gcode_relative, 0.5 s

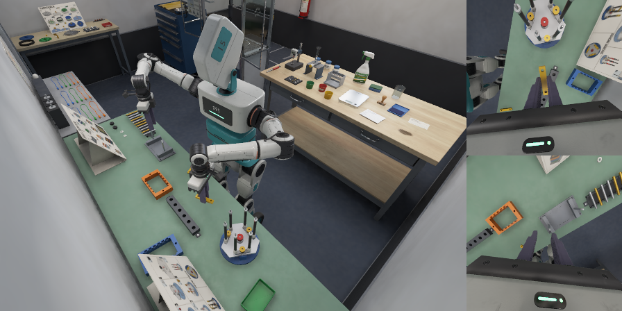R 355 -295 1110, 0 0 -100, -77 -64 0, 37. L 497 255 1092, 0 -1 -100, 95 32 0, 15. Base. Camera 863 730 1935, -53 -46 -71, -65 76 0

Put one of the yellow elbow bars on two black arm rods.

T2 G91 G1 X5.7 Y127.8 Z13.1 A0.1 B-0.2 C20.9 S0.4
